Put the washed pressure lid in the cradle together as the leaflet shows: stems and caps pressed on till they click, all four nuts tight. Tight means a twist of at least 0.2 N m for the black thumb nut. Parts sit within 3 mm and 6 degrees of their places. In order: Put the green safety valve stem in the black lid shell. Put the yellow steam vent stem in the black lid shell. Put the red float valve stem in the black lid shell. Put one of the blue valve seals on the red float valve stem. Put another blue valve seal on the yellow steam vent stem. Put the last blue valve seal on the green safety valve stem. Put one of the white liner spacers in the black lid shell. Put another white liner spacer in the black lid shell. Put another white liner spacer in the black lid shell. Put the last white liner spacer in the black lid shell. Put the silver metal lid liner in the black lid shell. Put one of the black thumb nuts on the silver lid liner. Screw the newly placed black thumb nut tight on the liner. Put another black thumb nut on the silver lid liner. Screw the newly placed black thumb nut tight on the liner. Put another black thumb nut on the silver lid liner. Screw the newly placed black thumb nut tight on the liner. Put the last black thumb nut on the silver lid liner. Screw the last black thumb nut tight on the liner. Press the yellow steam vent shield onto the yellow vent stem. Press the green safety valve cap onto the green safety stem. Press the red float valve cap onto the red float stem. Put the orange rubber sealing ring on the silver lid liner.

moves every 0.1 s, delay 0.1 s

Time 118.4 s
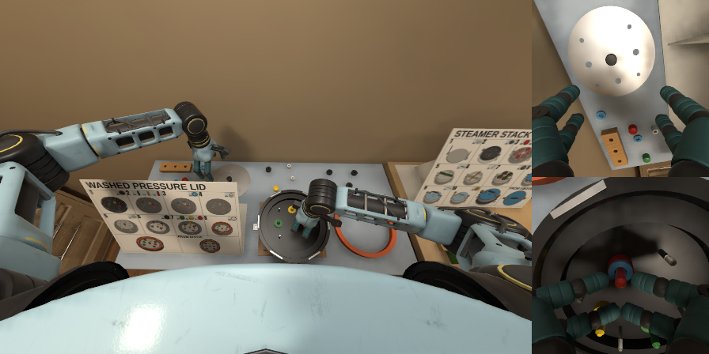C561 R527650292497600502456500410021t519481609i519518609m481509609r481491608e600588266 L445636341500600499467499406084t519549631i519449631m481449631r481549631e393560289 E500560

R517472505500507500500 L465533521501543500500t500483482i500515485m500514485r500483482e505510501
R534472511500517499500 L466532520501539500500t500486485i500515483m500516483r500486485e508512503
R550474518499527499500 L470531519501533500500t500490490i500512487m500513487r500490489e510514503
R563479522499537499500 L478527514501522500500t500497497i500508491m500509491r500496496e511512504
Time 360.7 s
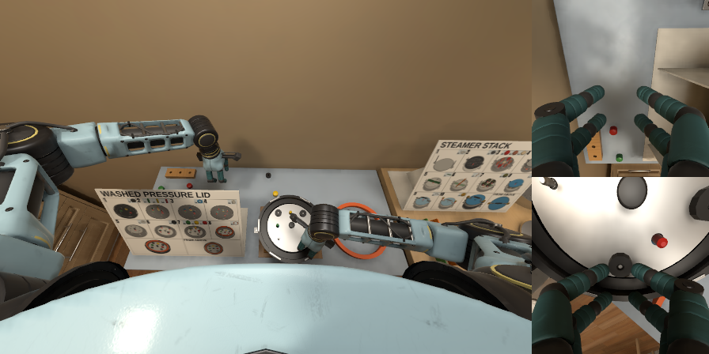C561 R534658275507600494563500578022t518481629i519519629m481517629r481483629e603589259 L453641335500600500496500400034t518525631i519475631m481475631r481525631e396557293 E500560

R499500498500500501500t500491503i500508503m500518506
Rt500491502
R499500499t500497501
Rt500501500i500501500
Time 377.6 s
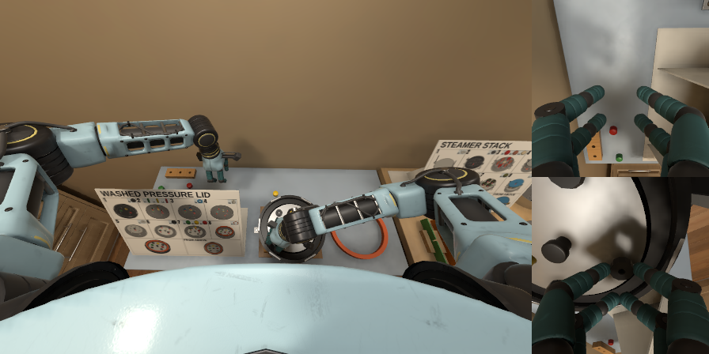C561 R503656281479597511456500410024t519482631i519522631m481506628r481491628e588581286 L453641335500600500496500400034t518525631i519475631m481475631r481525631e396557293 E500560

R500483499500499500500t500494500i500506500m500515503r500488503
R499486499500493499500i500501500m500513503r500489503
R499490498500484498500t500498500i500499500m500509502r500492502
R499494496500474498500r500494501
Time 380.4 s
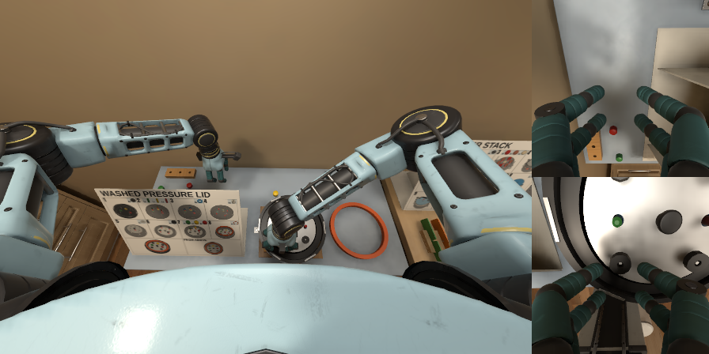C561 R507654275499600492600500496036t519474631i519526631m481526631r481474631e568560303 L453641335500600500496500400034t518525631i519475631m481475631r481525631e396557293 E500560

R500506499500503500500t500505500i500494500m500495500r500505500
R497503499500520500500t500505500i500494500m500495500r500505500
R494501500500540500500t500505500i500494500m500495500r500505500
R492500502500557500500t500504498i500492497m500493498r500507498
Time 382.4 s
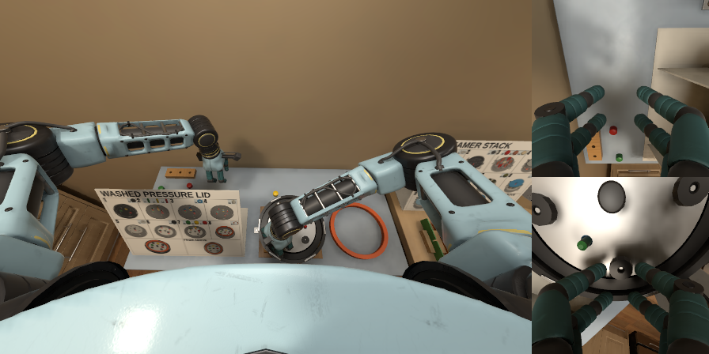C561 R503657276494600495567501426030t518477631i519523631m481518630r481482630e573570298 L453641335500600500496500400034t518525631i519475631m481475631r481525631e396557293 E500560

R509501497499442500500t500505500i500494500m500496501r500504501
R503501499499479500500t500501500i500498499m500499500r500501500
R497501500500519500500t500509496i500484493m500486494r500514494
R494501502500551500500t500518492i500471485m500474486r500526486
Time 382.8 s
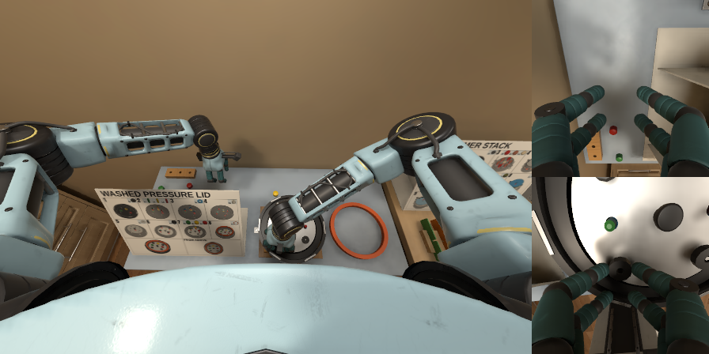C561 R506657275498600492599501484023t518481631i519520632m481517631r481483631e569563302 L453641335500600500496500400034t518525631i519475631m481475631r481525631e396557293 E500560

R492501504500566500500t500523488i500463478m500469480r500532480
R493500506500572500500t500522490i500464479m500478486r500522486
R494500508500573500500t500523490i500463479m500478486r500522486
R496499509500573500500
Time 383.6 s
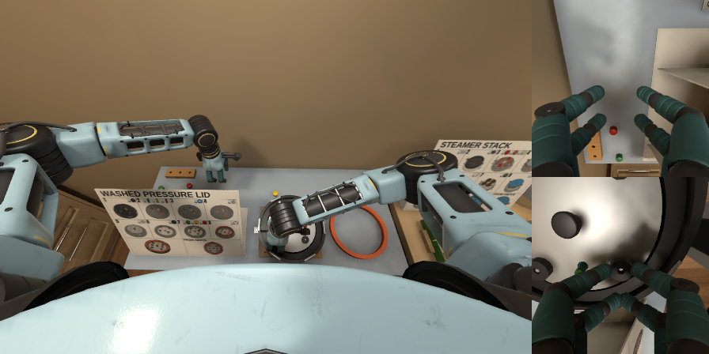C561 R502657280492600501484500401019t518483630i519519631m481506626r481495626e578579292 L453641335500600500496500400034t518525631i519475631m481475631r481525631e396557293 E500560

R499498496500481500500t500496500i500503500m500504500r500496500
R499498492500449500500
R500498490500434500500t500499500m500507501r500493501
R502499489500429500500t500499501m500510503r500490503
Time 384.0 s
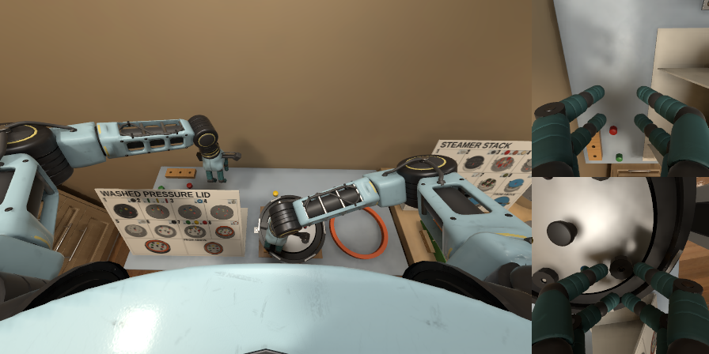C561 R502657280492600501487500401027t518479630i519522631m481509627r481491627e578579293 L453641335500600500496500400034t518525631i519475631m481475631r481525631e396557293 E500560

R505499489500427500500r500491503
R507500490500427500500m500507503r500493503e483471517
R509500491500427500500t500504500i500495500m500500502r500500502
R509500494500431500500
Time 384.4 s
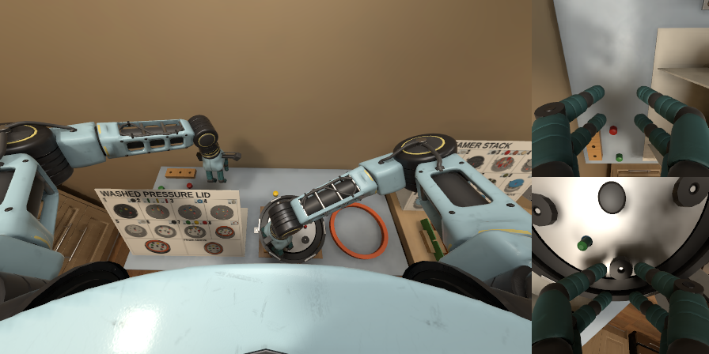C561 R503657277494600495567501426029t518478631i519523631m481519630r481481630e573570298 L453641335500600500496500400034t518525631i519475631m481475631r481525631e396557293 E500560

R509501496500439500500t500502500i500498500m500500501r500500501
R507501498500459500500t500508497i500486495m500488496r500512496
Rt500517493i500473487m500475488r500525488
Rt500522489i500466481m500469482r500531482
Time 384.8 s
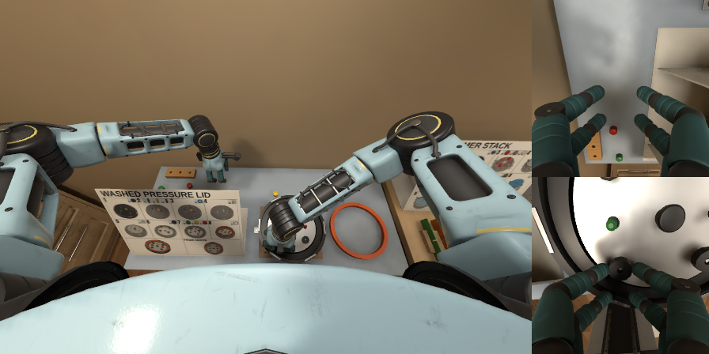C561 R506657275498600492600501490022t518481631i519519631m481516630r481484630e568562302 L453641335500600500496500400034t518525631i519475631m481475631r481525631e396557293 E500560

Rt500520491i500469484m500481489r500519488
Rt500519492i500471485m500485491r500516491
R500499499500503500500t501521491i500468483m500482490r500518490
R498499499500519500500t501523489i500465480m500479487r500521487
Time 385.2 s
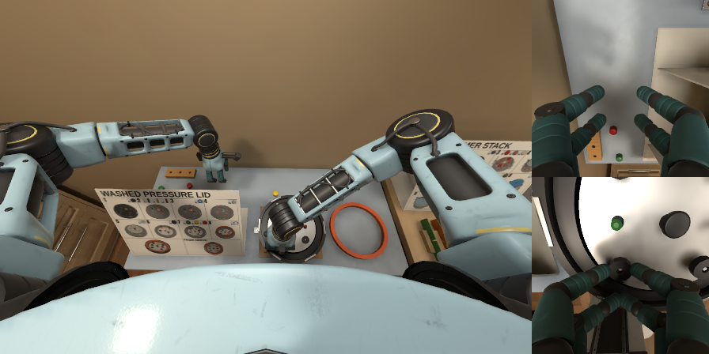C561 R507657275499600492600501496019t518483630i519518630m481505626r481495626e567561302 L453641335500600500496500400034t518525631i519475631m481475631r481525631e396557293 E500560

R495500500500539500500i500464480r500522486
R492500502500557500500t500523489
R491500504500567500500i500464479
R492500507500572500500
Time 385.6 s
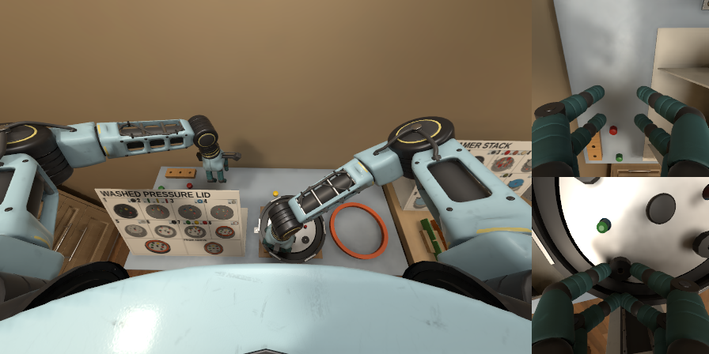C561 R505657275496600492591500459019t519483630i519518630m481505626r481495626e570565301 L453641335500600500496500400034t518525631i519475631m481475631r481525631e396557293 E500560

R494500508500574500500
R496500509500574500500
R498500510501573500500t500518493i500471486m500483490r500517490
R500500509501569500500t500506498i500490497m500494497r500506497
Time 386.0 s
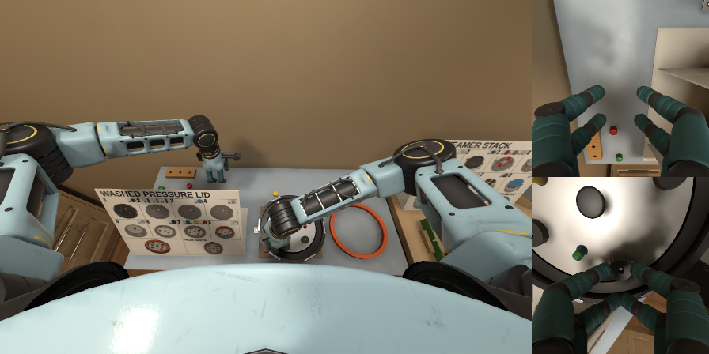C561 R502657278492600497527500404019t519483630i519518630m481505626r481495626e576574296 L453641335500600500496500400034t518525631i519475631m481475631r481525631e396557293 E500560

R502499507501558500500t500499500i500501500m500501500r500499500
R501499502501521501500t500497500i500503500m500503500r500497500
R499499496500481501500t500496500i500504500m500504500r500496500
R499499491500449500500
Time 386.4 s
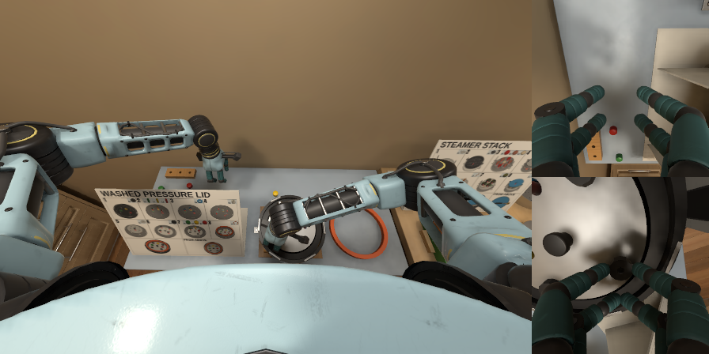C561 R502657281493600503462500408023t519481630i519521631m481507627r481493627e579581291 L453641335500600500496500400034t518525631i519475631m481475631r481525631e396557293 E500560

R500499489500434500500t500499500i500501499m500507501r500493501
R503499489500428500500t500499501i500501500m500509503r500490503
R505499489500427500500t500499501m500510503r500490503
R507499490500427500500m500508503r500492503
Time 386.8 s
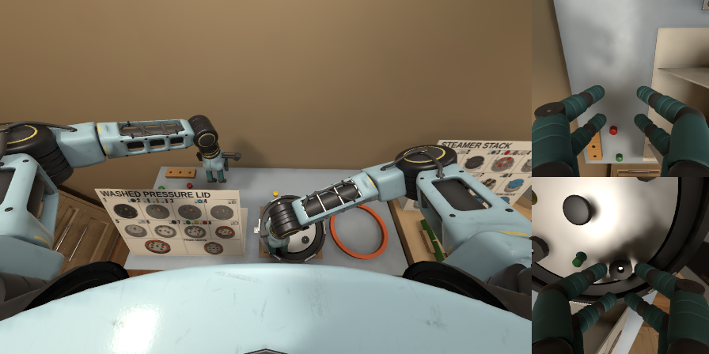C561 R502657278492600498529500404028t519478630i519523631m481514628r481486628e576574295 L453641335500600500496500400034t518525631i519475631m481475631r481525631e396557293 E500560

R508499492500428500500t500504500i500496500m500500502r500500502
R509500495500431500500
R509501496500442500500t500504500i500495500r500504501
R504501498500479500500t500499500i500496500m500497500r500503500
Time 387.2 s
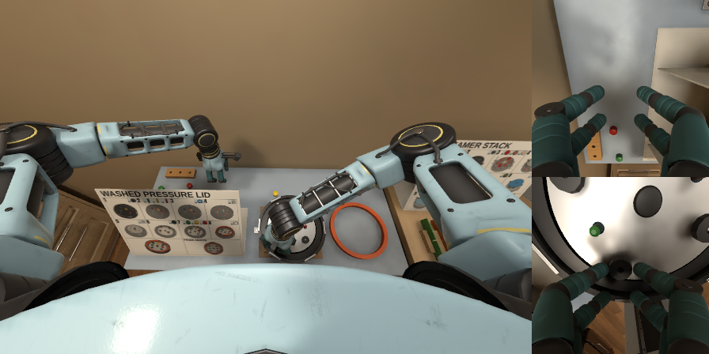C561 R505657275496600493592501461024t519480631i519521631m481518631r481481631e570566301 L453641335500600500496500400034t518525631i519475631m481475631r481525631e396557293 E500560

R498500500500519500500t500505499i500493498m500493498r500507498
R494500501500550500500t500514494i500478491m500480491r500520490
R492500504500566500500t500523489i500467482m500470482r500530482
R493500506500572500500t500523489i500465480m500473483r500527483
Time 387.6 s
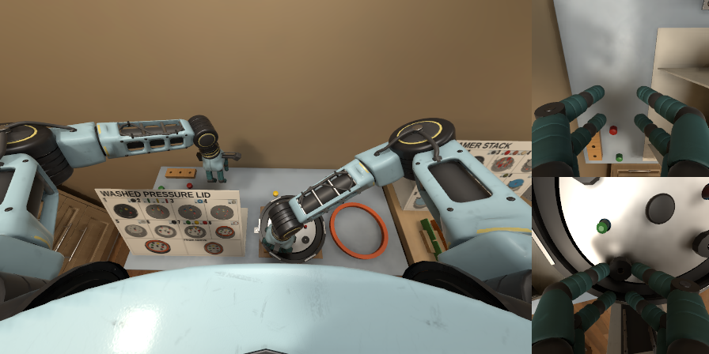C561 R505657275496600493591501459020t519482630i519519631m481510628r481490629e571566300 L453641335500600500496500400034t518525631i519475631m481475631r481525631e396557293 E500560

R494500508500574500500t500524489i500464480
R496500509500574500500t500523489i500464479
R498499509500573500500t500518492i500472486m500483490r500517490
R500499509501569500500t500506498i500490497m500494497r500506497
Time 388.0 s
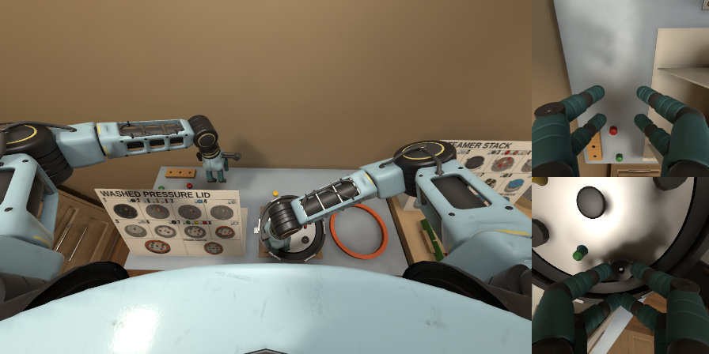C561 R503657278492600497538500407018t519484630i519518631m481505626r481495626e576575295 L453641335500600500496500400034t518525631i519475631m481475631r481525631e396557292 E500560

R502499508501558500500t500499500i500501500m500501500r500499500e508516487
R501499502501521500500t500497500i500503500m500503500r500497500
R499498496501481500500t500496500i500504500m500504500r500496500
R498498491500449500500
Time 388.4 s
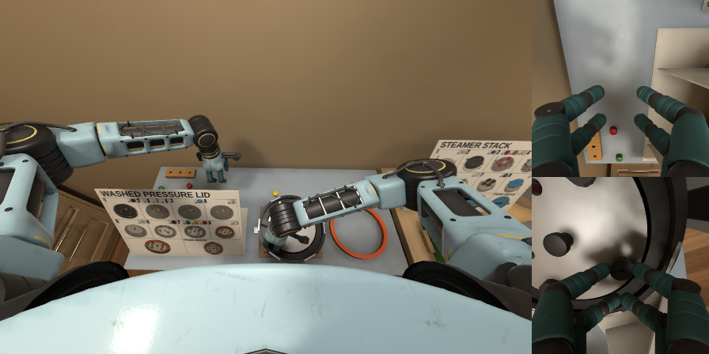C561 R503657281493600503462500408023t519481630i519521631m481507627r481493627e579581291 L453641335500600500496500400034t518525631i519475631m481475631r481525631e396557293 E500560

R500499489500434500500i500501500
R502499489500429500500m500508503r500491503
R505499489500427500500t500499501m500510504r500489504
R507499490500427500500i500501500m500510503r500489503
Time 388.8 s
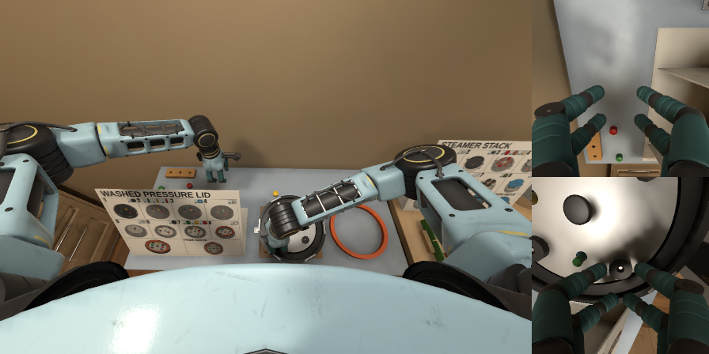C561 R502657278492600498529501404028t519478630i519523631m481511627r481489627e576574296 L453641335500600500496500400034t518525631i519475631m481475631r481525631e396557293 E500560

R509500492499427500500t500503501i500495500m500502502r500498502
R509501494499431500500t500504500r500502501
R508501496500439500500t500505500i500495500
R506500498500459500500t500505498i500492498m500493498r500507498
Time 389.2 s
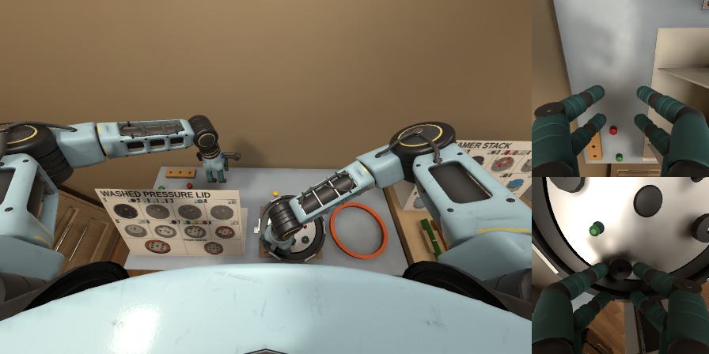C561 R505657275496600492592501461024t519480631i519520631m481518631r481481631e570565301 L453641335500600500496500400034t518525631i519475631m481475631r481525631e396557293 E500560

R503500499500479500500t500514494i500478490m500480491r500520491
Rt500521490i500467482m500470484r500529484
Rt500518492i500470485m500479489r500520489
Rt500515494i500474488m500488494r500512494
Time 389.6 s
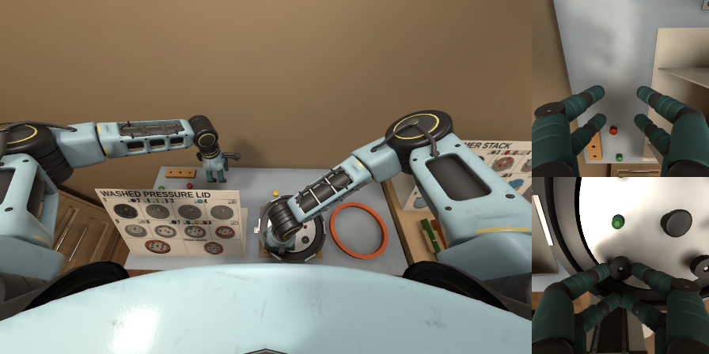C561 R506657275499600491600501497019t519483630i519518631m481505626r481494626e567562302 L453641335500600500496500400034t518525631i519475631m481475631r481525631e396557293 E500560

R500499499500504500500t500517493i500472486m500486493r500513493
R498500500500520500500t500521490i500466481m500481488r500519488
R495500500500540500500i500465480m500480487r500520487
R493500502500557500500t500523489i500463479m500478486r500522486
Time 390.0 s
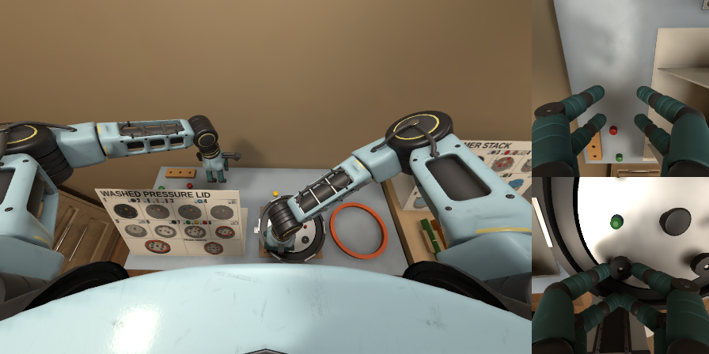C561 R506657275499600491599500490019t519483630i519518631m481505626r481494626e568563302 L453641335500600500496500400034t518525631i519475631m481475631r481525631e396557293 E500560

R492500504500567500500
R493500506500572500500
R494500508501574500500
R496500509501574500500
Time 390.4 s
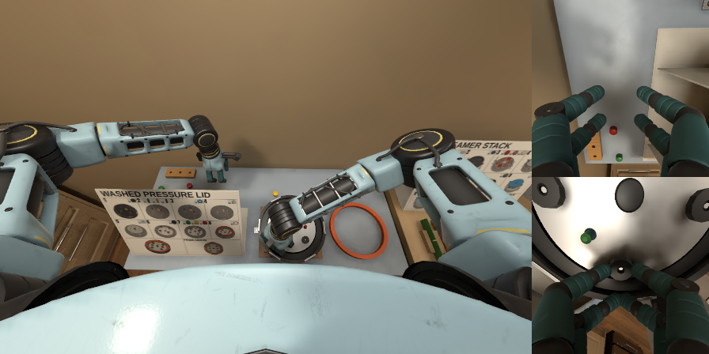C561 R504658276494600493574500433019t518483630i519518631m481505626r481495626e573570298 L453641335500600500496500400034t518525631i519475631m481475631r481525631e396557293 E500560

R498500509501573500500t500518493i500471486m500483490r500517490
R501500509500569500500t500506498i500490496m500494497r500506497
R503500508500558500500t500499500i500501500m500501500r500499500
R501499503500521500500t500497500i500503500m500503500r500497500
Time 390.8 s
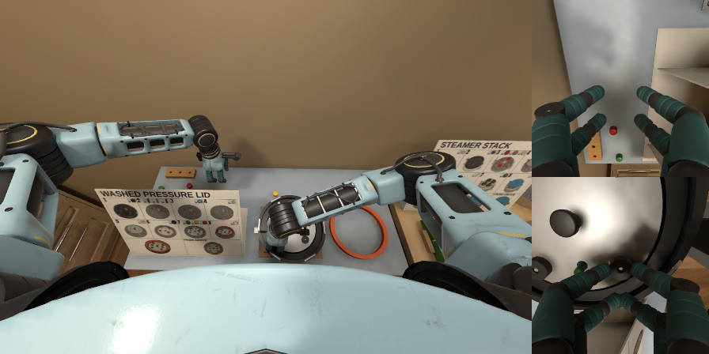C561 R502658280492600501484500401019t518483630i519518631m481505627r481494626e578579292 L453641335500600500496500400034t518525631i519475631m481475631r481525631e396557293 E500560

R500498497501481500500t500496500i500504500m500504500r500496500
R499497491501449501500e492480515
R500498489500434500500t500499500m500504501r500496501
R503499488500428500500m500508502r500493502
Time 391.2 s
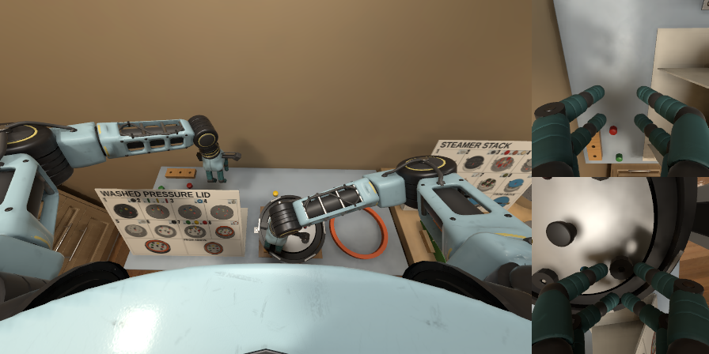C561 R502657280492600501487500401028t518479630i519523631m481509627r481490627e578579293 L453641335500600500496500400034t518525631i519475631m481475631r481525631e396557293 E500560

R505500489500427500500t500499501m500510503r500491503
R507500490500427500500m500510503r500491503
R509499492500427500500t500503501i500496501m500502503r500498503
R510500494500431500500t500505500i500496500
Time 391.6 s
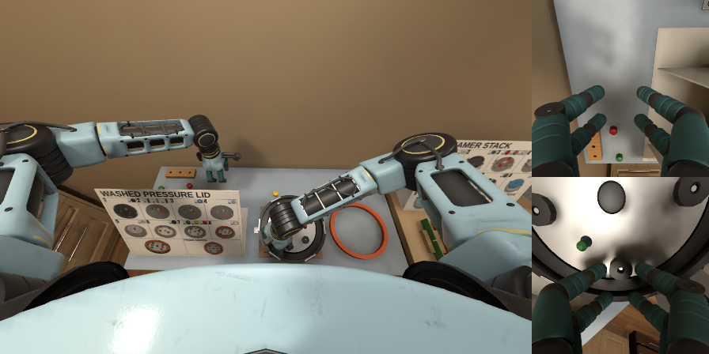C561 R504657276493600495567501426029t518478631i519523631m481518630r481482629e573570298 L453641335500600500496500400034t518525631i519475631m481475631r481525631e396557293 E500560

R509500496499442499500t500505500i500495500m500496501r500503501
R503501498499479499500t500501500m500499500r500501500
R498501499500519500500t500508497i500489496m500489496r500510496
R494501501500551500500t500517493i500475489m500477488r500523489
